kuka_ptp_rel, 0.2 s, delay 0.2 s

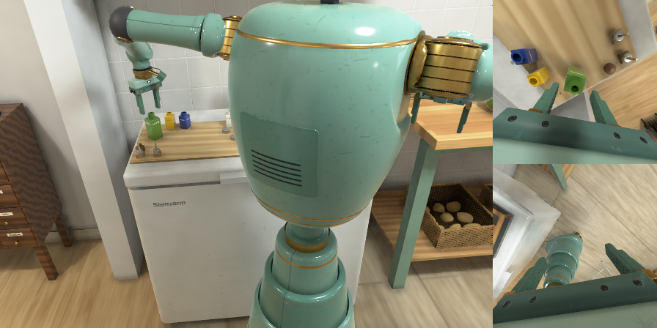R joints 77 54 -79 128 119 -115 111, 354 -210 200, 0 0 -100, 0 -100 0, 110. L joints 73 116 -104 80 126 -70 -118, 111 723 135, 0 0 -100, -99 11 0, 60. Torso joints 417. Base. Camera -722 -341 673, 68 51 -52, 58 -81 -4

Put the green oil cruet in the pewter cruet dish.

R: PTP_REL {A1 -0.03, A2 0.10, A3 0.03, A4 0.08, A5 -0.03, A6 0.04, A7 -0.05}
L: PTP_REL {A1 1.37, A2 -2.67, A3 -5.55, A4 -2.25, A5 0.54, A6 4.85, A7 -2.66}
